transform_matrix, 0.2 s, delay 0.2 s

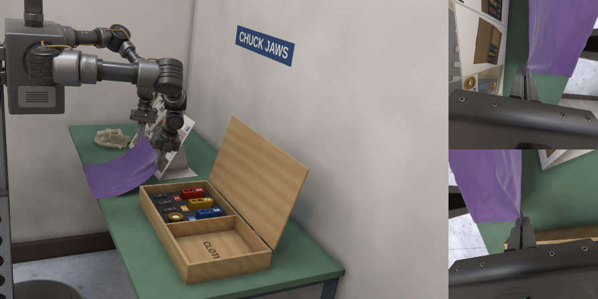R 502 -112 138, -19 21 -96, 98 2 -19, 2. L 498 178 139, -17 -21 -96, -98 -1 18, 2. Base. Camera -34 -1774 880, 42 84 -35, 91 -40 12
right matrix: 0.023 0.982 -0.189 0.502 0.978 0.017 0.209 -0.112 0.209 -0.189 -0.960 0.138; gripper: 0.002
left matrix: 0.049 -0.984 -0.173 0.498 -0.979 -0.013 -0.206 0.178 0.200 0.180 -0.963 0.139; gripper: 0.002
base: 0.000 0.000 0.000

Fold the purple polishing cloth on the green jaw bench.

right matrix: 0.019 0.984 -0.178 0.510 0.978 0.019 0.209 -0.112 0.209 -0.178 -0.962 0.135; gripper: 0.000
left matrix: 0.048 -0.986 -0.160 0.506 -0.978 -0.014 -0.209 0.178 0.204 0.167 -0.965 0.136; gripper: 0.000
base: 0.000 0.000 0.001
